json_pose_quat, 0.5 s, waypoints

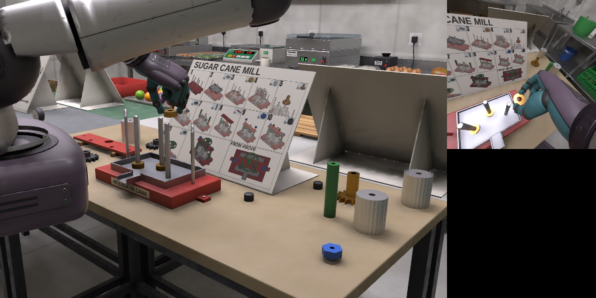R 433 259 199, 19 32 -93, 86 -52 0, 14, tips 15 26 124, 16 64 126, 6 45 63, -10 42 56, -22 41 51. Base. Camera -14 -616 391, 53 80 -28, 83 -55 1
{"arm": {"position": [0.433, 0.259, 0.199], "rotation": [0.094, -0.854, -0.483, -0.167], "gripper": 0.014, "thumb": [0.015, 0.026, 0.124], "index": [0.016, 0.064, 0.126], "middle": [0.006, 0.045, 0.063], "ring": [-0.010, 0.042, 0.056], "little": [-0.022, 0.041, 0.051]}, "base": [0.000, 0.000, 0.000]}

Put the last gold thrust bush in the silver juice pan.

{"arm": {"position": [0.433, 0.284, 0.184], "rotation": [0.093, -0.857, -0.479, -0.166], "gripper": 0.000, "thumb": [0.017, 0.040, 0.121], "index": [0.017, 0.050, 0.121], "ring": [-0.010, 0.041, 0.057], "little": [-0.021, 0.041, 0.051]}}
